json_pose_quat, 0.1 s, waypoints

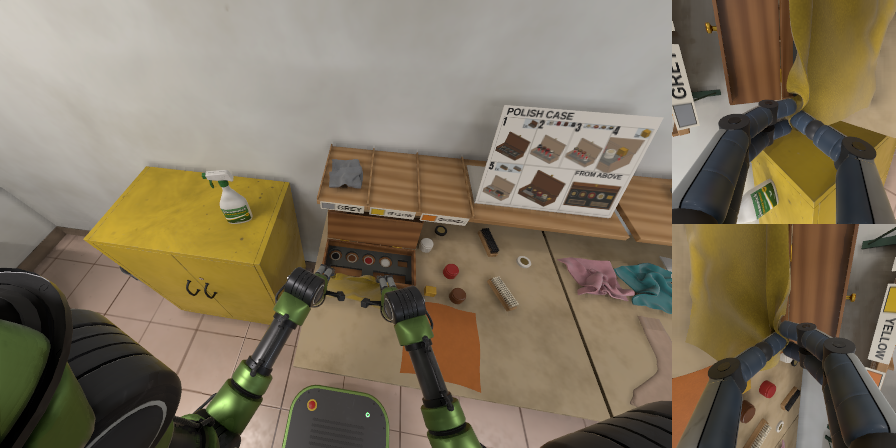R 474 -84 1026, 79 16 -59, 58 12 81, 0, tips 0 -6 146, 12 4 148, -12 5 147. L 482 90 1030, 79 -17 -59, -58 12 -81, 0, tips 0 15 144, 12 3 145, -12 2 145. Base. Camera 105 11 1811, 59 9 -80, 14 -99 0
{"right": {"position": [0.474, -0.084, 1.026], "rotation": [0.285, 0.565, 0.690, 0.350], "gripper": 0.000, "thumb": [0.000, -0.006, 0.146], "index": [0.012, 0.004, 0.148], "middle": [-0.012, 0.005, 0.147]}, "left": {"position": [0.482, 0.090, 1.030], "rotation": [0.282, -0.562, 0.693, -0.353], "gripper": 0.000, "thumb": [0.000, 0.015, 0.144], "index": [0.012, 0.003, 0.145], "middle": [-0.012, 0.002, 0.145]}, "base": [0.000, 0.000, 0.000]}

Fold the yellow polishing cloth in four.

{"right": {"position": [0.432, -0.080, 1.006], "rotation": [0.271, 0.572, 0.698, 0.334], "thumb": [0.000, 0.005, 0.142], "index": [0.012, -0.005, 0.144], "middle": [-0.012, -0.004, 0.144]}, "left": {"position": [0.441, 0.094, 1.010], "rotation": [0.268, -0.568, 0.701, -0.337], "thumb": [0.000, 0.008, 0.142], "index": [0.012, 0.008, 0.143], "middle": [-0.012, 0.006, 0.143]}}
